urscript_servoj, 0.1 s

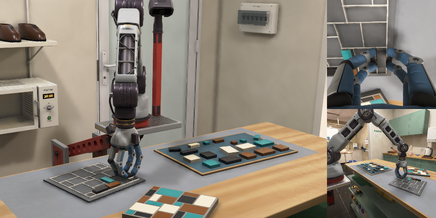R joints 35 40 97 0 43 -136, 765 -336 27, 0 0 -100, -19 98 0, 21, tips 18 -19 146, 18 18 146, -18 18 146, -18 -19 146. Torso joints 405. Camera 1945 -1087 570, -77 59 -23, 60 80 2
servoj([0.6110, 0.6920, 1.6995, 0.0037, 0.7516, -2.3792])
rq_move(213)
set_thumb([0.018, -0.019, 0.146])
set_index([0.018, 0.018, 0.146])
set_middle([-0.018, 0.018, 0.146])
set_ring([-0.018, -0.019, 0.146])
set_torso([0.405])

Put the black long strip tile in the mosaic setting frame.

rq_move(197)
set_thumb([0.018, -0.023, 0.146])
set_index([0.018, 0.023, 0.146])
set_middle([-0.018, 0.022, 0.146])
set_ring([-0.018, -0.023, 0.146])
